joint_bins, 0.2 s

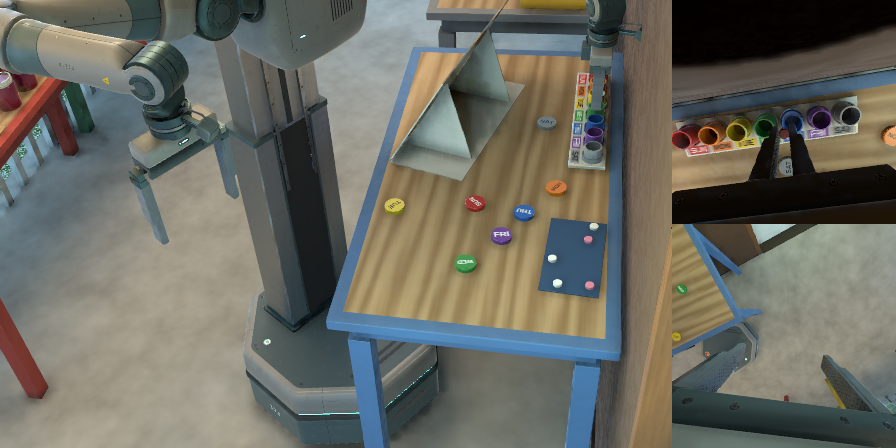R joints 6 110 0 116 111 -87 24, 410 -531 459, 0 0 -100, 0 -100 0, 128. L joints 78 79 -115 105 -103 55 -117, 430 544 83, 0 0 -100, 54 -84 1, 16. Torso joints 880. Base. Camera 1394 -998 1356, -59 44 -67, 67 73 -11

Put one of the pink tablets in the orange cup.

128 128 128 128 128 128 128 255 124 144 130 120 137 124 101 1 128 128 128 128
